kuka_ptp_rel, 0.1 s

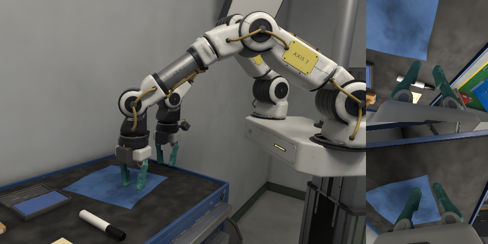R joints -14 39 7 101 -6 40 -31, 463 -37 62, -1 0 -100, -82 57 1, 24. L joints -11 52 -9 76 9 53 56, 562 128 66, -1 0 -100, -82 57 1, 24. Torso joints 796. Camera 562 727 334, -18 -96 -19, -98 18 5

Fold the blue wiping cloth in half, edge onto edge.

R: PTP_REL {A1 0.01, A2 0.04, A3 0.00, A4 -0.06, A5 0.00, A6 0.03, A7 -0.01}
L: PTP_REL {A1 0.08, A2 0.25, A3 0.01, A4 -0.31, A5 0.01, A6 0.06, A7 -0.04}
